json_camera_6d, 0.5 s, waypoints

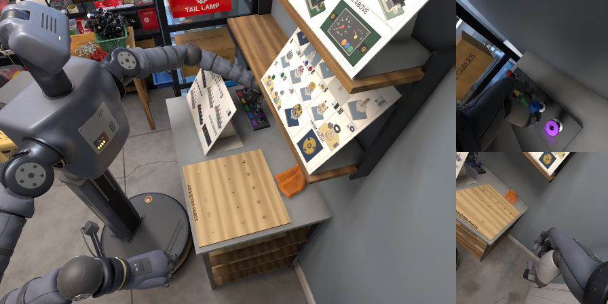R -172 294 689, 1 58 81, 93 -31 21, 11, tips 17 28 107, 17 66 108, 6 43 74, -10 40 66, -21 39 60. L 152 -233 1412, 2 69 72, 0 72 -69, 30, tips 15 -24 125, 24 -69 125, 6 -70 125, -10 -40 66, -22 -40 59. Base. Camera 1082, -1 -58 -81
{"right": {"position": [-0.172, 0.294, 0.689], "rotation": [-0.378, -0.753, 0.539, 0.926, -0.310, 0.215], "gripper": 0.011, "thumb": [0.017, 0.028, 0.107], "index": [0.017, 0.066, 0.108], "middle": [0.006, 0.043, 0.074], "ring": [-0.010, 0.040, 0.066], "little": [-0.021, 0.039, 0.060]}, "left": {"position": [0.152, -0.233, 1.412], "rotation": [1.000, -0.011, -0.018, -0.004, 0.724, -0.689], "gripper": 0.030, "thumb": [0.015, -0.024, 0.125], "index": [0.024, -0.069, 0.125], "middle": [0.006, -0.070, 0.125], "ring": [-0.010, -0.040, 0.066], "little": [-0.022, -0.040, 0.059]}, "base": [0.000, 0.000, 0.000]}

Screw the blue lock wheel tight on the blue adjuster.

{"right": {"position": [-0.172, 0.295, 0.689], "rotation": [-0.378, -0.753, 0.539, 0.926, -0.310, 0.215], "gripper": 0.012, "thumb": [0.017, 0.028, 0.107], "index": [0.017, 0.066, 0.108], "middle": [0.006, 0.043, 0.073], "ring": [-0.010, 0.040, 0.066], "little": [-0.021, 0.039, 0.059]}, "left": {"position": [0.150, -0.227, 1.416], "rotation": [0.940, -0.282, 0.193, 0.338, 0.674, -0.658], "gripper": 0.030, "thumb": [0.015, -0.024, 0.125], "index": [0.024, -0.069, 0.125], "middle": [0.006, -0.070, 0.125], "ring": [-0.010, -0.040, 0.065], "little": [-0.022, -0.040, 0.059]}, "base": [0.000, 0.000, 0.000]}
